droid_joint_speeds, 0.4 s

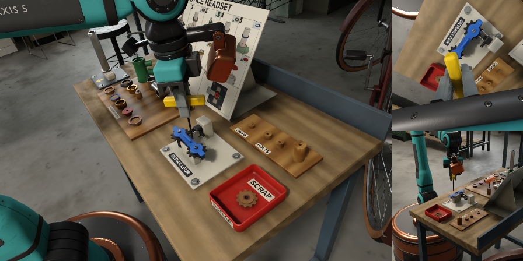R joints -4 -18 115 0 82 24, 474 26 977, 2 0 -100, 35 94 0, 15. Camera 444 -429 1291, 7 77 -64, 96 -22 -15

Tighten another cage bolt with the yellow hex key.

[-0.18, -0.03, 0.00, 0.01, 0.04, -1.73, 1.00]
